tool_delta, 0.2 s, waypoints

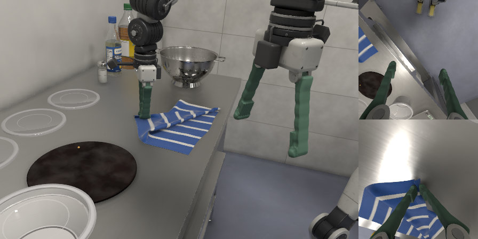R -81 407 846, 0 100 0, -28 0 96, 7. L 168 238 459, 0 100 0, 47 0 -88, 124. Camera 421, 3 45 89, 100 -7 0

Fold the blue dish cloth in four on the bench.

R500500501500500500493 L500500500
